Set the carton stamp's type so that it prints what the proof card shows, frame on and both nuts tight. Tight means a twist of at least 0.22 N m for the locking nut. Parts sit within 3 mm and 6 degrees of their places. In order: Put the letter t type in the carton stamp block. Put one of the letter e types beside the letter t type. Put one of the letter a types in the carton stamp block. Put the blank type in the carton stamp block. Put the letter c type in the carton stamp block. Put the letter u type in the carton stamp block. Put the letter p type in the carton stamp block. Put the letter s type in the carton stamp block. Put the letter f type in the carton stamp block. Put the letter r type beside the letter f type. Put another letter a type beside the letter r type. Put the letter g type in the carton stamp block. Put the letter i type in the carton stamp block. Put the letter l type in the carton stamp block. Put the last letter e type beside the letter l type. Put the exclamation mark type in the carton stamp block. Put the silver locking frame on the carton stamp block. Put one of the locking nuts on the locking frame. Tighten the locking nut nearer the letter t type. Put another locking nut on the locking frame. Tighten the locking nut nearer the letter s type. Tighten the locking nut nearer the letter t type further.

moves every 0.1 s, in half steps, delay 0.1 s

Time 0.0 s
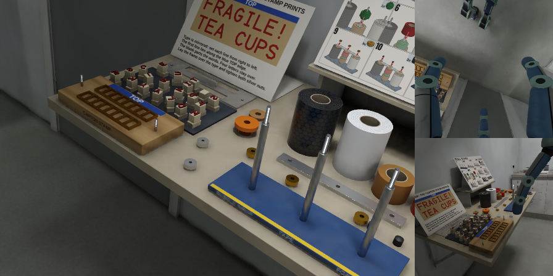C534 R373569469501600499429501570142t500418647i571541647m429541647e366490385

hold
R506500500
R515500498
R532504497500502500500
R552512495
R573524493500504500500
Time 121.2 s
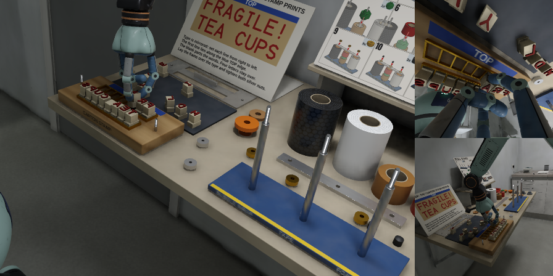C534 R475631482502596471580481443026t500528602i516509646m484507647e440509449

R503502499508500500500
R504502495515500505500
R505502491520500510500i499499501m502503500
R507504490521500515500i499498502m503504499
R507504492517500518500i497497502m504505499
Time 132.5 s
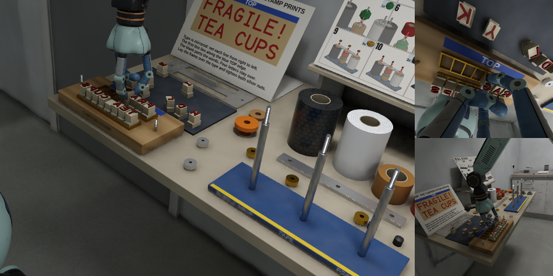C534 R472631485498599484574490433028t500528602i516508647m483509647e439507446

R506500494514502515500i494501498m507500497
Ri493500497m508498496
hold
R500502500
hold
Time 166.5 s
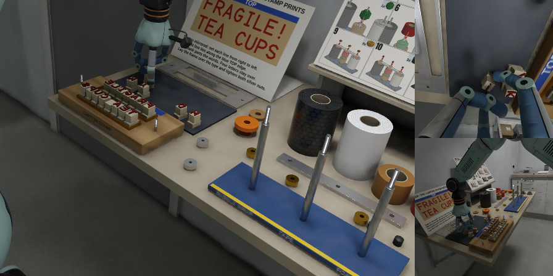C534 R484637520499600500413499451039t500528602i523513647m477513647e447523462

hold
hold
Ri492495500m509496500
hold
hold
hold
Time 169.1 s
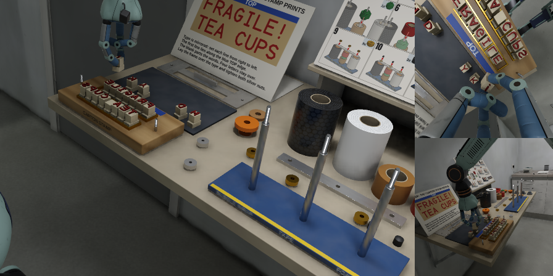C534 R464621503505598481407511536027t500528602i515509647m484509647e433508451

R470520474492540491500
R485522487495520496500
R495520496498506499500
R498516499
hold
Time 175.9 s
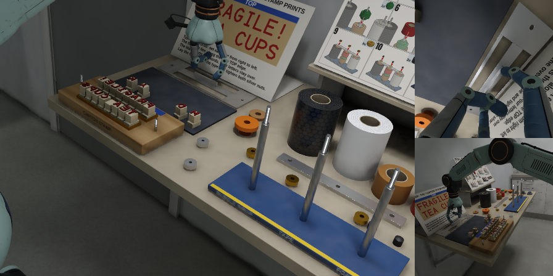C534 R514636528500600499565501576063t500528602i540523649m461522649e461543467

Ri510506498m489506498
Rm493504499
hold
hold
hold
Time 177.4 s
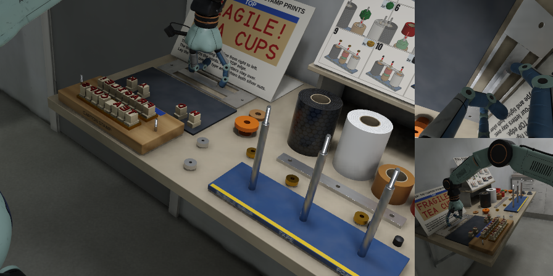C534 R514641528500600499565501576084t500527598i553531647m447531647e462545468

Rt500501501
R500500500
Rt500501502
Rt500501502i490495500m509495500
Rt500500503i489494500m511494500
Rt500500502i490494500
Ri494496500
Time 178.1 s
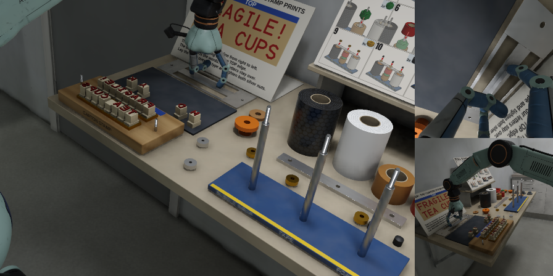C534 R514642528500600500565501576074t500528601i547527647m454527647e462545468

Ri491495499m508495499
R500500500i487494499m512494499
Ri484493498m515494498
Ri482495498m518495498
Ri481498498m519498498
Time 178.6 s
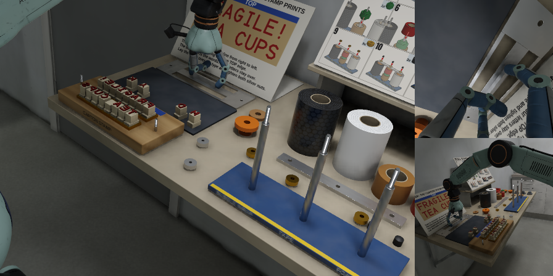C534 R514642528500600499565501576070t500528602i545523646m454523646e462545468

Ri480500498m520500498
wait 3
R498492499
R495484494
R486468485
R473454471
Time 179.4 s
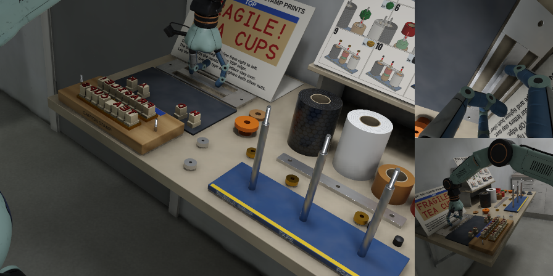C534 R513640528500600499565501576071t500528602i545524647m455525647e461544467

R456446453498500499500
R444444439
R433444427498500499500
R425448418499502497500
R422456415496502499500
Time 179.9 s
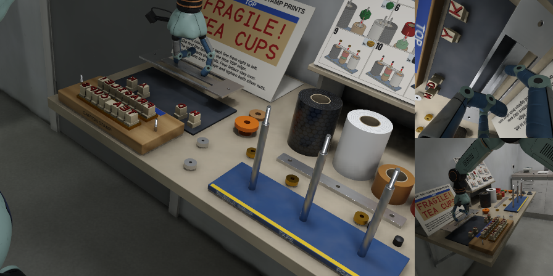C534 R501627515501600499565500576071t500528602i545525647m455525647e452522457

R423470416496500499500
R422484415
R422492415498500499500
R423496418496500499500
R429498424
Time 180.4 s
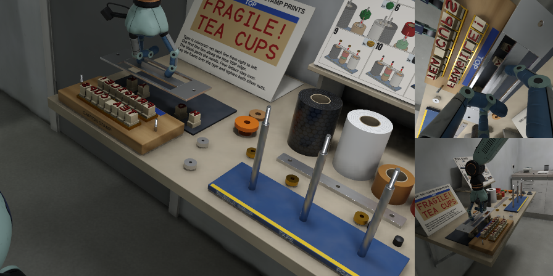C534 R479620492503600498565500576071t500528602i545525647m455525647e436503440

R439504433
R450508445
R467508465498500499500
R481508480
R491504489
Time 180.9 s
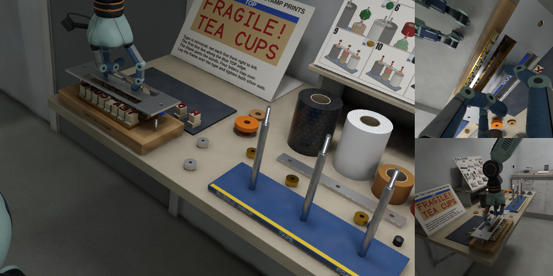C534 R464622476504600497565500576071t500528602i545525647m455525647e427496429

hold
hold
hold
R500502500
R500506500
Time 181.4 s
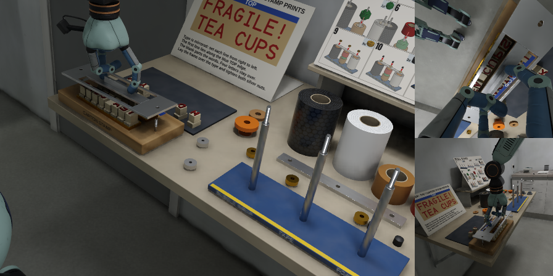C534 R463622475504600496565501576071t500528602i545525647m455525647e427496429

R500510500500502500500
R500510500
R500508500
R500508500502500501500
R500508500
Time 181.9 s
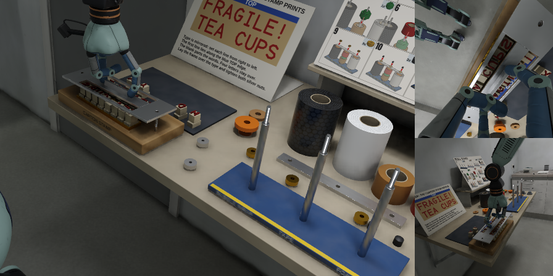C534 R463625475503600496566501575071t500528602i545525647m455525647e428496431

R500508500502500501500
R500508500501500503500
R501508498501500503500
R503508499503500503500
R500508500
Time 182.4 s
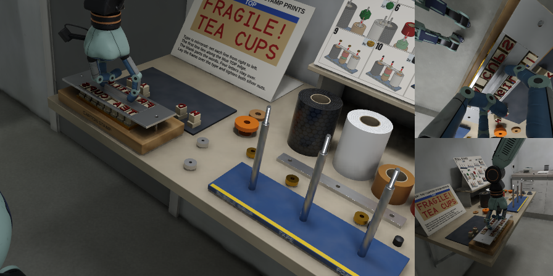C534 R463627474502600497566501575071t500528602i545525647m455525647e430497432

R500510500502500501500
R502510501502500501500
R503508499
R501506498502500501500
R500504500
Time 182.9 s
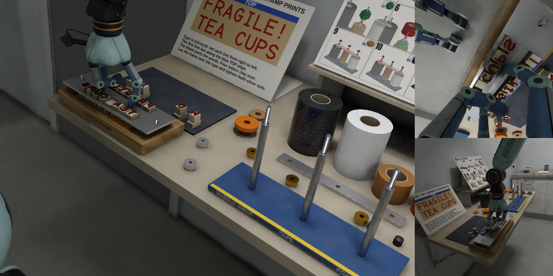C534 R463630474500600499566501575071t500528602i545525647m455525647e431498433

R500502500
hold
hold
hold
hold
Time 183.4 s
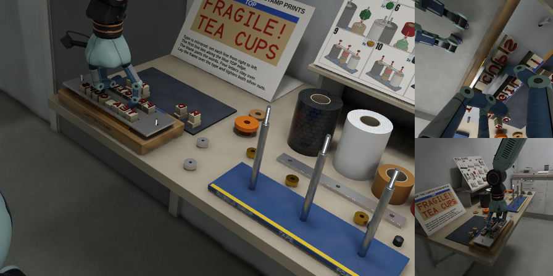C534 R463631474500600500566500575071t500528602i545525647m455525647e432498434

Ri503502500m495503500
Ri512507500m488507500
Ri515509498m485509498
Ri514508498
R500502500i502502499m499501499
Ri494498501m507497501
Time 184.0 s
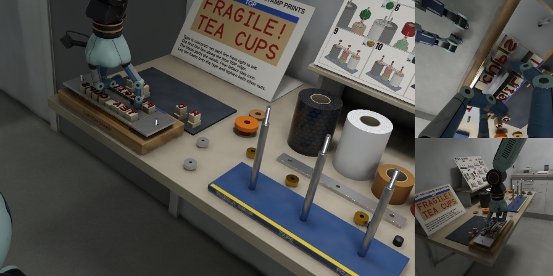C534 R463631474500600500566500575091t500528602i558531646m442532646e432498433

R500500500499500502500i487496501m510495501
R500500500t500500498m508496501
Rt500499497
hold
Rt500499497
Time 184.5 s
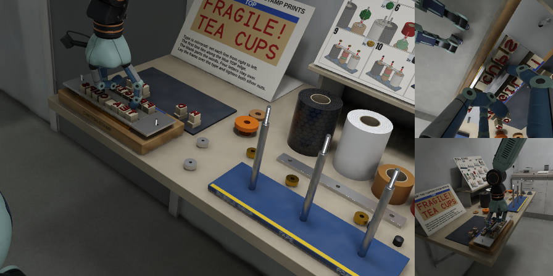C534 R463631474499600499566501575077t500528600i547528647m451528647e432498434

hold
Rt500500499
R500494500
R498486499t500500501
R498478499
R499476497t500500501
R500478500t500501501
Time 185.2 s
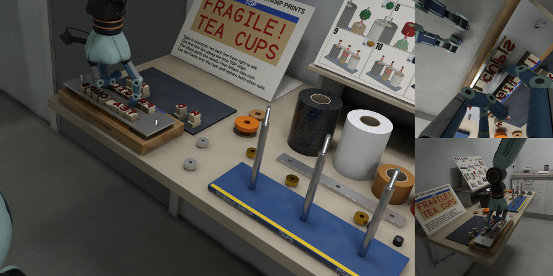C534 R463628474499600500566501575076t500527598i546528647m451528647e430497432

R500482500t500501502
Rt500501502
Rt500501502
Rt500500502
hold
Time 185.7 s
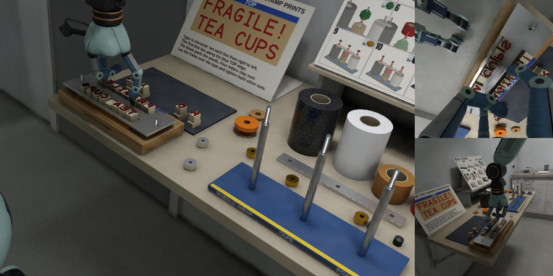C534 R463625474499600499566501575076t500529602i546528647m451528647e429496430

R502498501t500489518i495496500m505497500
R515494498498490499500t500454542i490493500m510494500
R531492493500478500500t500445541i490493500m510494500
R559494485500458500500i490494500m510494500
R589496477500438500500t500478508i490494500m511494500
R609502473500424500500i489494500m511494500
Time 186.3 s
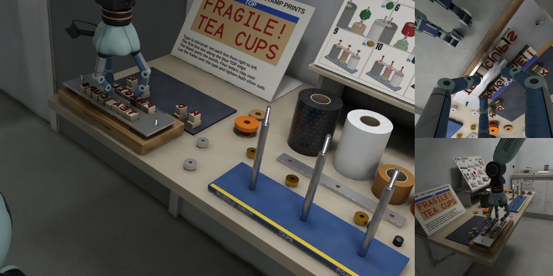C534 R470623473499600499552501585056t500479645i536521647m461522647e431497430

R616510471501418498500i490494500m511494500
R618520470501414498500i495497500m505497500
R620528470501414498500i497498500m505497500
R613534472501420498500t500502499i497498499m502499499
R600538474501428496500t500500499i499499500m503498500
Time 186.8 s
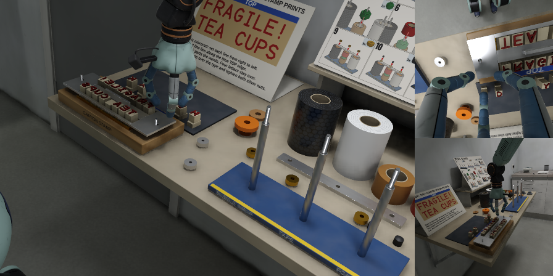C534 R500627465498600500480500598043t500472647i525515647m473515647e447504433

R570538482501448496500m502499500
R545534489499468497500t500499500
R520526496499484497500
R506518500
hold
